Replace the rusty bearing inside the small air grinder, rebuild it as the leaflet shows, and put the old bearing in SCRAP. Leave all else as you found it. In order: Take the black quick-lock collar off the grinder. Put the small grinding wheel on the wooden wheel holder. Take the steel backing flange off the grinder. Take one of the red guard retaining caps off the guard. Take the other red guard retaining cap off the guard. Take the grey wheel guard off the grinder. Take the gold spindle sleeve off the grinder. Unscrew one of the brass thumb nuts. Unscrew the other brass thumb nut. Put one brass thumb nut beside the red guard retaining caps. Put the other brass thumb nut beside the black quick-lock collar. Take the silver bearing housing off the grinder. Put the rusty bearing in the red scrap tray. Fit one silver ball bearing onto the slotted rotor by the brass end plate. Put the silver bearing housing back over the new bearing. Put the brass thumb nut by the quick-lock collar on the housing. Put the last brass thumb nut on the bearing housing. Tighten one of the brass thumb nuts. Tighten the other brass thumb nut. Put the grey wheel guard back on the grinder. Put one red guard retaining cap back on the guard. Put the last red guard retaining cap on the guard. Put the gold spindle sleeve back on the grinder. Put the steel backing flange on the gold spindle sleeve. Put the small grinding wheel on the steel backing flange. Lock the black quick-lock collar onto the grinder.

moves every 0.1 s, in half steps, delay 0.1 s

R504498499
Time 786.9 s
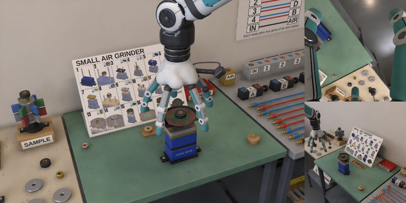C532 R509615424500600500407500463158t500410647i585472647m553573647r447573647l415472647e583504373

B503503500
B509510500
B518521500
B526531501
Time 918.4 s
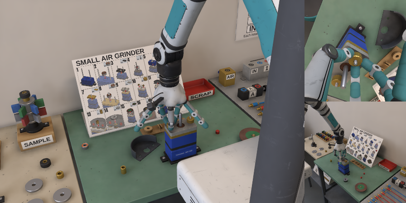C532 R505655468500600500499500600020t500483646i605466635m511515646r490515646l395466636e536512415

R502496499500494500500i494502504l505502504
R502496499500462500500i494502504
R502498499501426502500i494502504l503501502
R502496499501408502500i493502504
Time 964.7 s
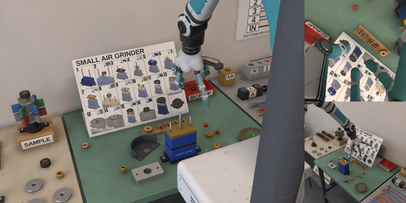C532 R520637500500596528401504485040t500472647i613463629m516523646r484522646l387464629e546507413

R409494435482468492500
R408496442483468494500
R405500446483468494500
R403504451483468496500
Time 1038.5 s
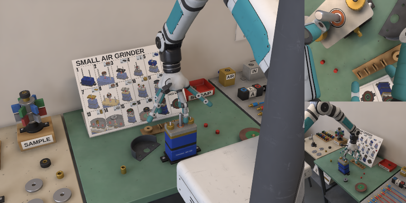C532 R511659492507598480466521592126t500427647i611464631m541557647r459557647l387464629e536531434

R536500514t500506500
R537500500
R529496486t500498500
R521498477t500496500
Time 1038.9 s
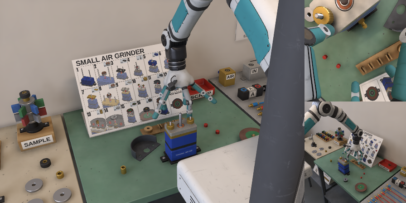C532 R518660495507598480466521592120t500436647i611464631m541557647r459557647l387464629e540530435

R512498471t500493500
R503500469t500491499
R490500470t500488499
R480498471t500489499
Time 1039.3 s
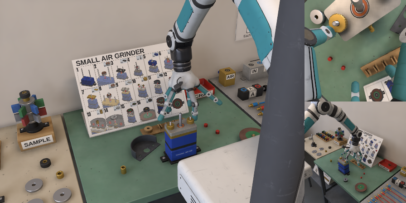C532 R520660490507598480464521591121t500434647i611464631m541557647r459557647l387464629e540527433

R485498474t500494499
R500498474
R509498484t500502501
Rt500504501
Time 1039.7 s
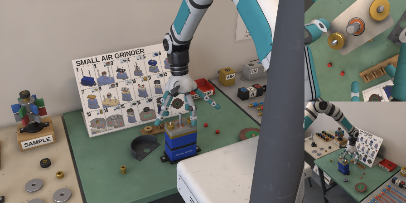C532 R518660484507598480465521591127t500425646i611464631m541557647r459557647l387464629e539525430

Rt500505501
Rt500503500
R504498500
R515498511
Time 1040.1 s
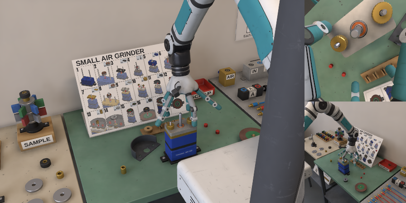C532 R518660484507598480465521591124t500430647i611464631m541557647r459557647l387464629e539525431

R527498524
R524500538
R510500546
R487498542
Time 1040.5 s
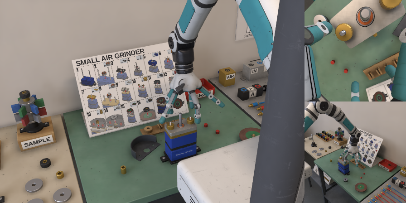C532 R522660491507598480465521591124t500430647i611464631m541557647r459557647l387464629e541528434

R468498532
R471498509
R487498490
R509496479
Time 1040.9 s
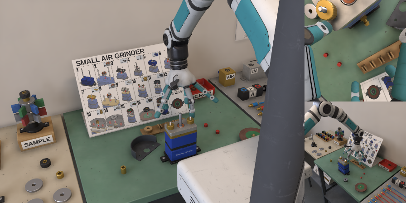C532 R517660496507598480465521591123t500431647i611464631m541557647r459557647l387464629e539531435

R520498470
R517500463t500494500
R507502458t500491500
R511502468t500489500
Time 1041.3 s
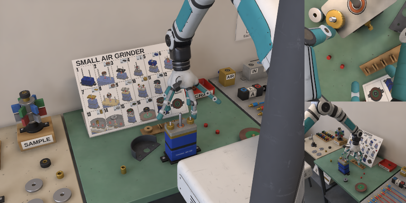C532 R520659491507598480464521591119t500437647i611464631m541557647r459557647l387464629e540527433

R518500486t500490499
R517498517t500498500
R504498537t500502500
R484500541t500504500
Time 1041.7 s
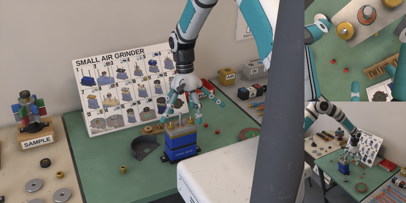C532 R522659491507598480465521591126t500426647i611464631m541557647r459557647l387464629e541528434

R468500532
R471498509
R487496490
R508496477
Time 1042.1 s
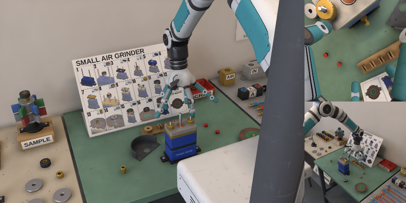C532 R517660496507598480465521591123t500430646i611464631m541557647r459557647l387464629e539531435

R520498470
R517502463t500494500
R507502458t500491500
R511502468t500488500
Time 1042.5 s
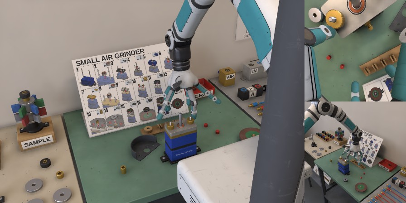C532 R520659491507598480464521591119t500437647i611464631m541557647r459557647l387464629e540527433

R517500484t500489499
R517498515t500497500
R506498536t500502500
R484500541t500504500
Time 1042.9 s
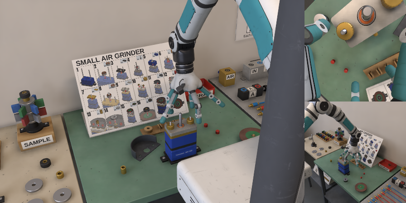C532 R522659491507598480465521591126t500426646i611464631m541557647r459557647l387464629e541528434

R468500532
R471498509
R487496490
R509496479
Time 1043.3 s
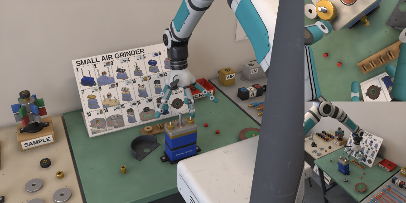C532 R517660496507598480465521591123t500431646i611464631m541557647r459557647l387464629e539531435

R520498470
R517500463t500494500
R504502457t500491500
R497502467t500489500
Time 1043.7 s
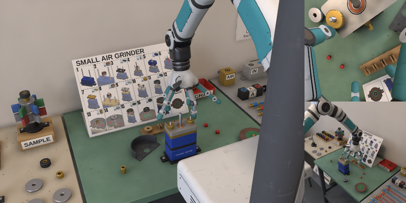C532 R520659491507598480464521591119t500437647i611464631m541557647r459557647l387464629e540527433

Rt500490500
Rt500499500
Rt500502500
Rt500503500
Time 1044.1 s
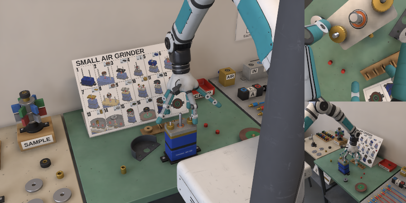C532 R519660488507598480465521591126t500427647i611464631m541557647r459557647l387464629e540527432

R504498499t500503500
R510498498t500504500
R522498500
R523498510
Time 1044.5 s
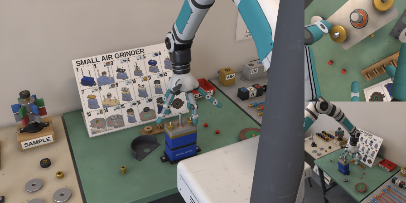C532 R520660488507598480465521591124t500430646i611464631m541557647r459557647l387464629e541526432

R514498529t500499500
R494498539t500499500
R474500536
R468500522
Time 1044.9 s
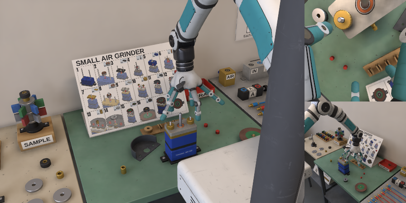C532 R521660494507598480465521591124t500430647i611464631m541557647r459557647l387464629e540530435

R478498500
R498496484
R518496475
R521500466t500496500
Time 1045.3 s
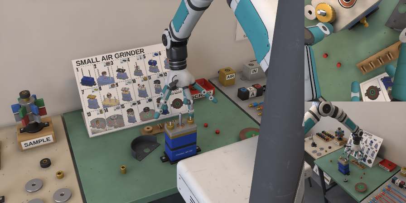C532 R517659495507598481465521591120t500435647i611464631m541557647r459557647l387464629e540530435

R511500459t500492500
R500500461t500490500
R496502474t500487499
Rt500486499
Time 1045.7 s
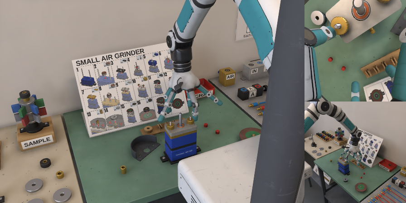C532 R520659489507598481463521591120t500436647i611464631m541557647r459557647l387464629e540526432

Rt500492499
Rt500501500
Rt500505500
hold
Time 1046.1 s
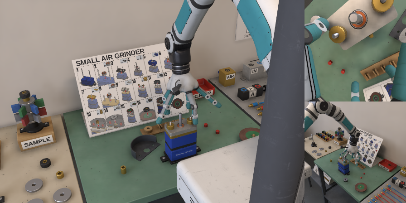C532 R519660488507598480465521591127t500426646i611464631m541557647r459557647l387464629e540527432

R504498499
Rt500503501
hold
Rt500503501
hold
R504498500t500503500
R515498500
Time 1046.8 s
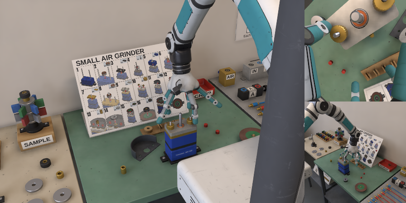C532 R519660488507598480465521591124t500429647i611464631m541557647r459557647l387464629e540526432

R525498503t500503500
R520498518t500501500
R506498536t500499500
R483500539
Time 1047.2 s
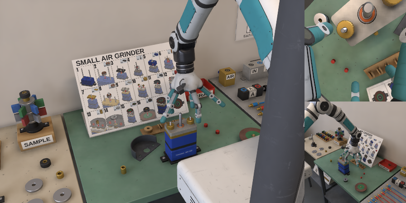C532 R523660491507598480465521591123t500432647i611464631m541557647r459557647l387464629e542528434

R468500532
R471498509t500499500
R487498490
R508496477
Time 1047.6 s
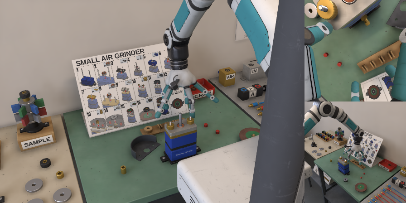C532 R517660496507598480465521591123t500431647i611464631m541557647r459557647l387464629e539531436

R521498472
R517500463t500494500
R507500458t500491499
R501502465t500486499
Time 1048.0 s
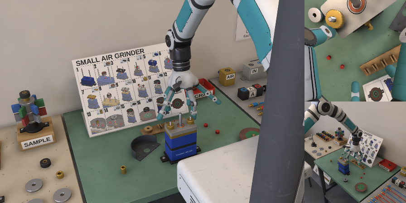C532 R520659492507598481464520591115t500443647i611464631m541557647r459557647l387464629e540527433

Rt500479499
Rt500474499
Rt500470498
Rt500468497
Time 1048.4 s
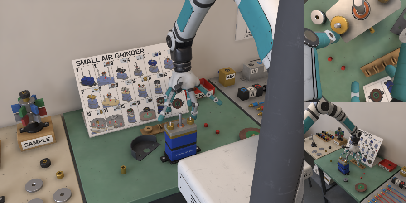C532 R520659491507598481463520591113t500446647i611464631m541557647r459557647l387464629e540526433

Rt500465496
Rt500463495
Rt500463494
Rt500502500
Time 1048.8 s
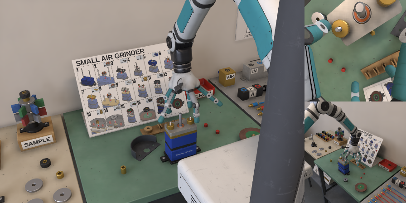C532 R520660488507598480464521591135t500413643i611464631m541557647r459557647l387464629e540526432

R512500502t500517504
R525500503t500520504
R524488501t500513502
R513472499
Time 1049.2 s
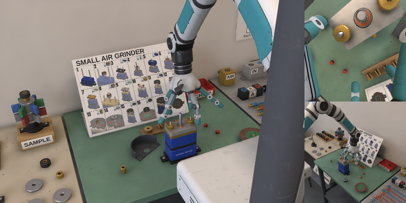C532 R522660488507598480465521591126t500426646i611464631m541557647r459557647l387464629e542526432

R504458499
R501450497
R502456499
R502466499
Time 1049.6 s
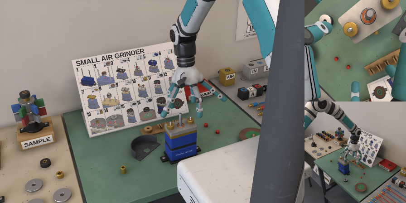C532 R523651488507598481465521591124t500430646i611464631m541557647r459557647l387464629e543521428

R502480499
hold
hold
hold
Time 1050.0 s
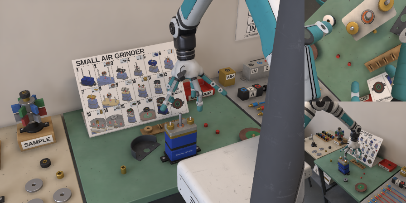C532 R523648488507598480465521591124t500430646i611464631m541557647r459557647l387464629e543520427

hold
hold
R501498497
hold
R501498497
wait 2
Rt500517500i506498494m499498500r501498500l497499497
Rt500525500i495502504l508502507
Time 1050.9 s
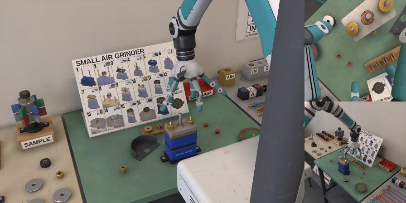C532 R523648488507598480465521591124t500430646i611464631m541557647r459557647l387464629e543520427

Ri489504509l513504511
Ri486504511m499499500r501499500l513504510
Ri487504509
Ri490503506l502501501
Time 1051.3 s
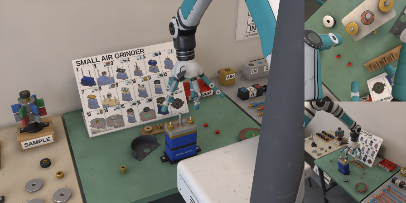C532 R523648488507598480465521591105t500454646i602467638m540555647r460555647l399467639e543520427

Ri492503504l496499497
Ri493502503
Ri493502503
Ri493502502
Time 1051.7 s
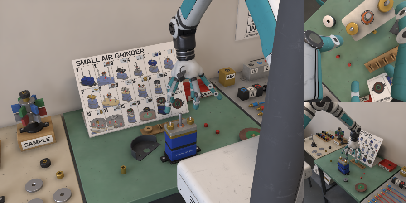C532 R523648488507598480465521591104t500455646i592470643m540555647r460555647l401468641e543520427

Ri493502502
Ri494502501
R497498499i494502501
R482500503i494502501
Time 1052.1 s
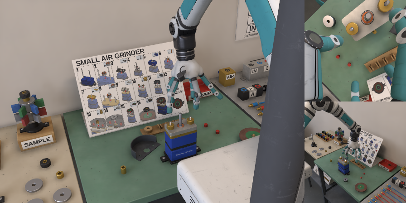C532 R523648488507598480465521591104t500455646i584473646m540555647r460555647l401468640e543520427

R462502507i493502501
R437514508i493502501
R419524507i495502500
R412534501
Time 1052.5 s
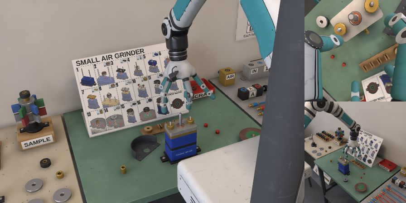C532 R512650490507598480465521591104t500455646i576475647m540555647r460555647l401468640e537525430

R413538494503496501500l497499498
R424538487507484506500
R436534485508474510500
R446532485511468511500l500500499
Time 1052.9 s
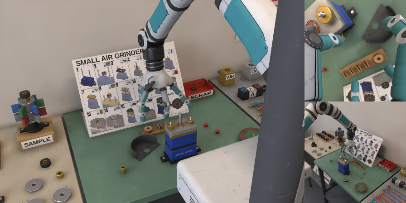C532 R494658489507598483458518589104t500455646i574476647m540555647r460555647l399467639e527531430

R452532483511468511500l501500500
R458534482511468511500l503501501
R462538481512468508500l507502504
R467546481512468508500l509503504
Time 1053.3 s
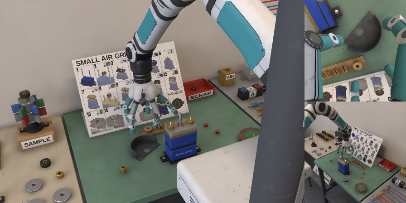C532 R484666485503600492437508577104t500455646i574476647m540555647r460555647l401468640e522533428

R474552483511470506500l509503504
R485548489509478505500l507502503
R496536495506488504500l507502502
R501518497l507502502
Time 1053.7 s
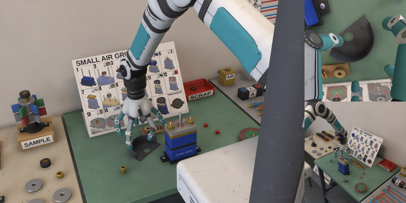C532 R478677483500600499423501564104t500455646i574476647m540555647r460555647l411471644e518538429

Rl506502501
R502498499500500500500l506502501
Rl506502501
R502502499l506502501
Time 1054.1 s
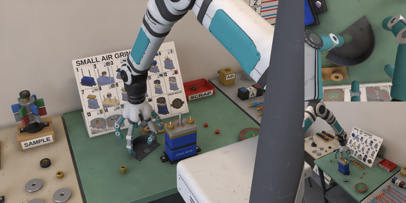C532 R478678483500600500423500563104t500455646i574476647m540555647r460555647l419474646e518538429

R502516499l506502500
R503530501
R501536502
R503532501
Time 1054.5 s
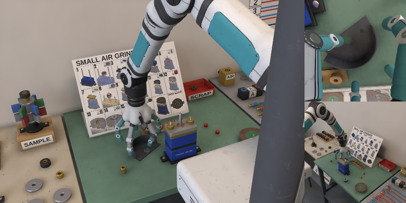C532 R478683483500600500423500563104t500455646i574476647m540555647r460555647l426476646e517542431

R502524499
R504516499
R504508499
hold
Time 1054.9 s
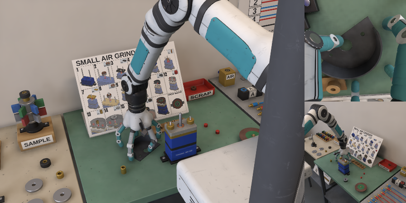C532 R478688483500600500423500563104t500455646i574476647m540555647r460555647l426476646e516545432

hold
Rt500501500
R501498497i490503500m494491500r506491500l509503500
Rt500500501i483505502m489485500r511485500l517506502
Rt500502500i484505501m490486500r510486500l517506502
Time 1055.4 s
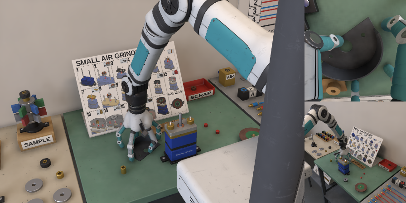C532 R478688483500600500423500563093t500455647i566478647m535548647r465548647l433478647e516545432

Rt500503499i486504500m491488500r509488500l514505500
Rt500501499i489504499m494491500r506492500l512504499
Rt500501498i485504499m496494500r504494500l514503499
Rt500500499
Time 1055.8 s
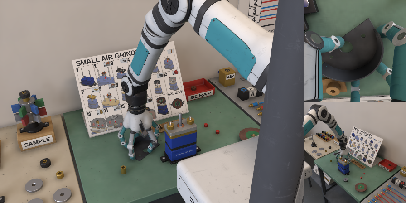C532 R478688483500600500423500563072t500457646i561482647m526536647r474536647l439482647e516546432

Rt500499501i486502499l513501500
hold
Rt500498501
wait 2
Ri487501499m496495500r504495500l513501499
Ri483501499l514501499
Ri480500499
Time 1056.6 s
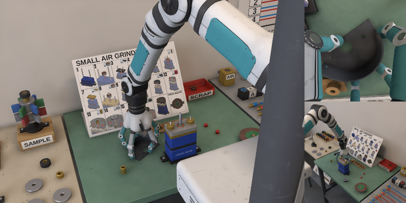C532 R478688483500600500423500563068t500455646i560482647m524533647r476533647l439482647e516545432

Ri480499499m497496499r503496499
Rm496495499r504495499
Rm496495498r505494498
hold
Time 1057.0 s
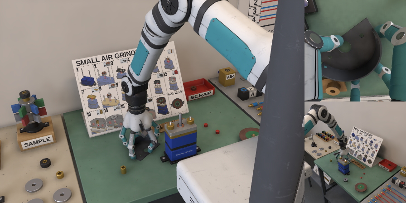C532 R478688483500600500423500563062t500454646i558478647m521529646r479530647l437481647e516546432

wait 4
R502496499
hold
hold
R502490499
R502482499
R502474499
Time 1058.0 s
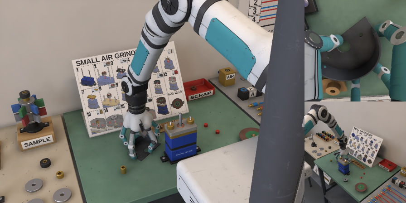C532 R478687483500600500423500563062t500454647i558477647m520529646r480529647l437481647e516545432

R504468499
R503466501
R502470499
R502480499
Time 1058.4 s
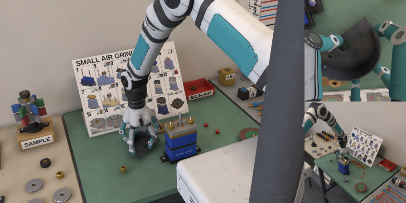C532 R478682483500600500423500563062t500454647i558477647m520529646r480529647l437481647e517540430

hold
hold
hold
hold
R504474499
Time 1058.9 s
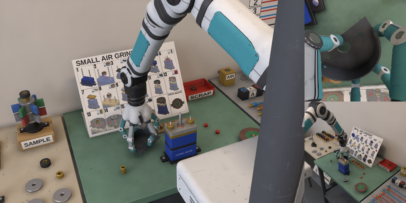C532 R478680483500600500423500563062t500454647i558477647m520529646r480529647l437481647e517540430

R506448498
R510420498
R518404497
R531398496500502500500
